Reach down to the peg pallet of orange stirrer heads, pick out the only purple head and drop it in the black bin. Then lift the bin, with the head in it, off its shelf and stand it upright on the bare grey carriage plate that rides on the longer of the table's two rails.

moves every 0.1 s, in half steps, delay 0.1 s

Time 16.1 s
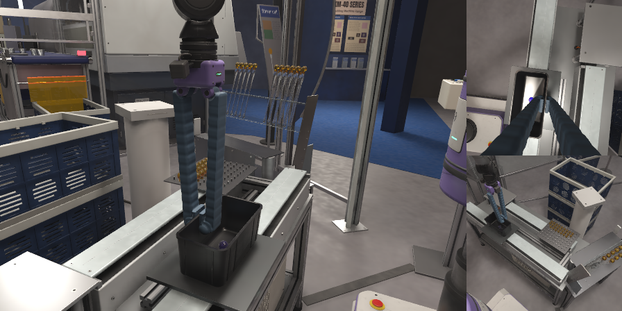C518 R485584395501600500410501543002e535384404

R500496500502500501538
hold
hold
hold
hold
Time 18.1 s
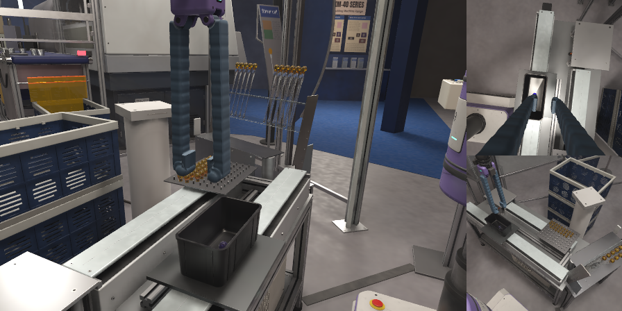C518 R485556395500600500410500543044e548364406

hold
R502496501
hold
hold
hold
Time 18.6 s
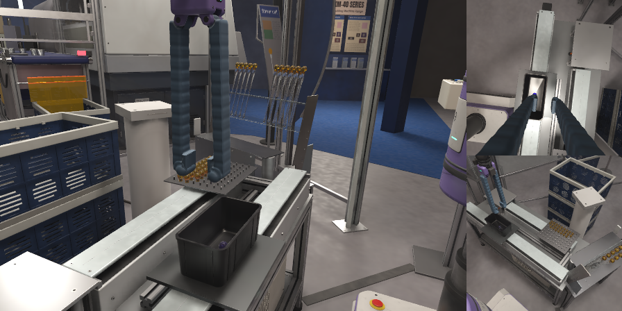C518 R485555395500600500410500543044e549364406

hold
hold
hold
hold
hold
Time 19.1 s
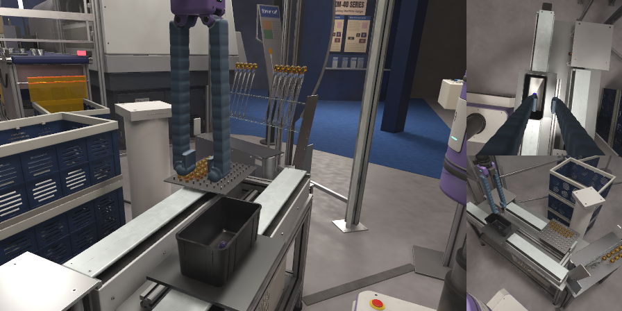C518 R485555395500600500410500543044e549364406

hold
hold
hold
hold
hold
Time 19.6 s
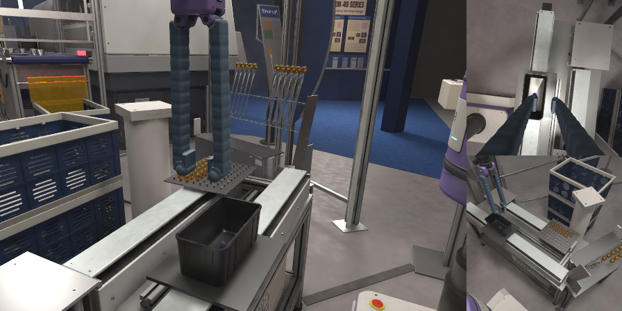C518 R485555395500600500410500543044e549364406

done
